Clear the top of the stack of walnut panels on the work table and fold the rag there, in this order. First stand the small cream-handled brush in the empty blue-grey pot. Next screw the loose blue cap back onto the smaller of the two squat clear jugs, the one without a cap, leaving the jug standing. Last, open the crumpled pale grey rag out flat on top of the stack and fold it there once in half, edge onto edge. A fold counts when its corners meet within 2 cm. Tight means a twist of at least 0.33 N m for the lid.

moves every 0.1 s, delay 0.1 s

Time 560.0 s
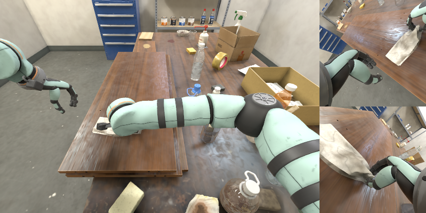C543 R483606334500600502515498599015t514529602i518556604m504558604e554553300 L427581337500598479470480407030t513482604i518439605m503439605e379539262

Rt499496502i500501501m500497501
hold
Rt499496501
Rm500499501
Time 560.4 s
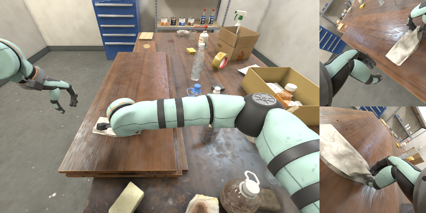C543 R483606335500600502514498599017t513526603i518556605m504555605e554553300 L427581337500598479470480407030t513482604i518439605m503439605e379539262

R501500499t500496501m500500501
R501499498499501500500t500492501i500506501m500505501
R501499498t500488501i500510500m500511500
Rt500488501i500511500m500512500
R501499499t500489500i500509500m500511500
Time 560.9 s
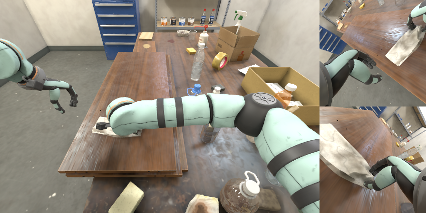C543 R483606334500600501515499599034t513516604i518564605m504563605e553552300 L427581337500598479470480407030t513482604i518439605m503439605e379539262

Rt500491500m500508500
R501498499i500501500
Rt500496500
Rm499500500
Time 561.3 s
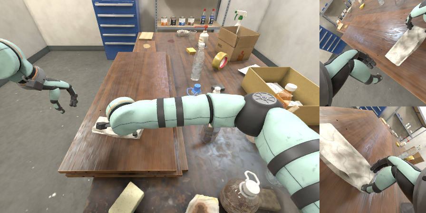C543 R483606334500600501515499599049t513508604i518568605m503571605e553552300 L427581337500598479470480407030t513482604i518439605m503439605e379539262

Rt500502500m500501500
Rt500509500i500496500m500498500
R501498499t501515499i500492500m500496500
Rt501518498i500489499m500494500
Rt501512498i500492499m500494499
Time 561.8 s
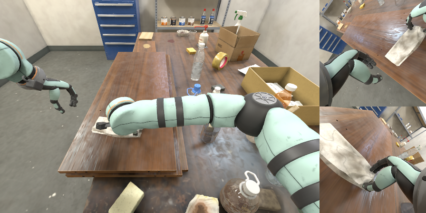C543 R483606334500600501515499599031t513520604i518561605m503567605e553552300 L427581337500598479470480407030t513482604i518439605m503439605e379539262

Rt500506499m500495499
Rt499500500m500496500
Rt499498501
Rt499487502i500509501m500504501
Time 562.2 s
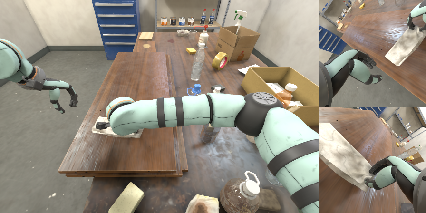C543 R483606334500600501515499599021t513525603i518557604m503562605e553552300 L427581337500598479470480407030t513482604i518439605m503439605e379539262

Rt500486501i500511501m500506500
R501498498t500488501
hold
R501498499m500501500
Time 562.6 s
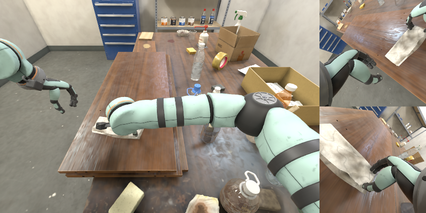C543 R483605334500600501515499599043t513512605i518567605m503568605e553552300 L427581337500598479470480407030t513482604i518439605m503439605e379539262

hold
R501497499
R501493498
R501487499
R502481500499499500500
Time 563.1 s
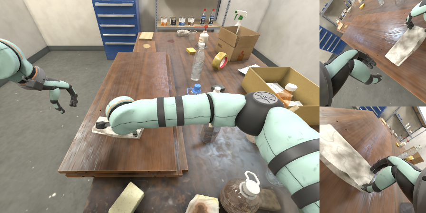C543 R483604334500600502515499599044t513511605i518567605m503568605e554550300 L427581337500598479470480407030t513482604i518439605m503439605e379539262

R503477501497497500500
R505475503493493501500
R508476506490490502500
R509476508489489502500
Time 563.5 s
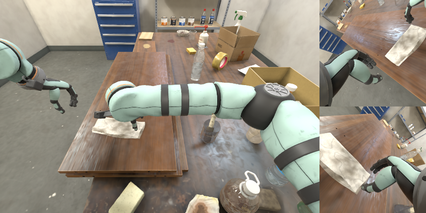C543 R484594335499600494508506600044t513511605i518567605m503568605e558546301 L427581337500598479470480407030t513482604i518439605m503439605e379539262

R508477507489489501500
R508477507489489502500
R508479506490489502500
R507482505492491501500
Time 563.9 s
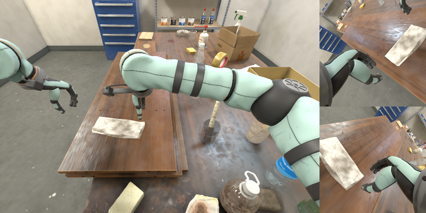C543 R487584338499597477490523597044t513511605i518568605m503568605e561544300 L427581337500598479470480407030t513482604i518439605m503439605e379539262

R505486504494494501500
R503493501497497501500
R501497499
R501498499500500500500
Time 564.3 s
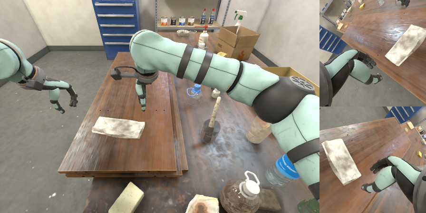C543 R489580340500595469482530594044t513511605i518568605m503568605e561543300 L427581337500598479470480407030t513482604i518439605m503439605e379539262

hold
hold
hold
hold
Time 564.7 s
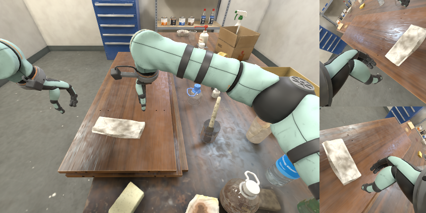C543 R489580340500595469482530594044t513511605i518568605m503568605e561543300 L427581337500598479470480407030t513482604i518439605m503439605e379539262

hold
hold
hold
hold
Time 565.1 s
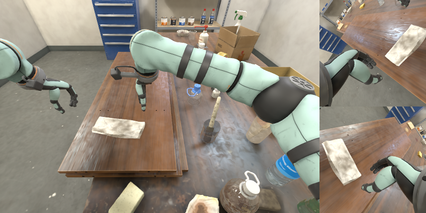C543 R489580340500595469482530594044t513511605i518568605m503568605e561543300 L427581337500598479470480407030t513482604i518439605m503439605e379539262

done
